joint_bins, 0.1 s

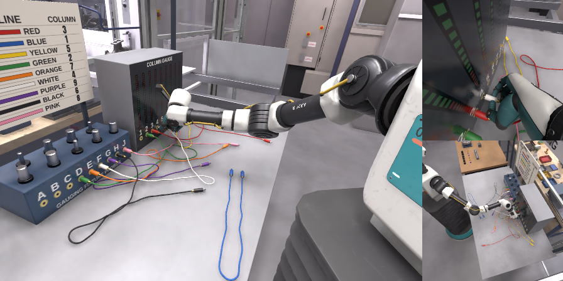R joints 16 52 61 18 -66 120, 417 -748 40, 56 -9 -82, -49 -84 -24, 1, tips 17 35 105, 18 57 108, 6 45 62, -10 43 56, -22 42 51. Torso joints 370. Base. Camera 400 186 515, -19 -86 -48, -98 17 8

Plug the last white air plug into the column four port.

129 128 127 128 128 128 0 128 131 126 128 126 126 128 128 128 128 128 128 128 128 128 128 128 128 128
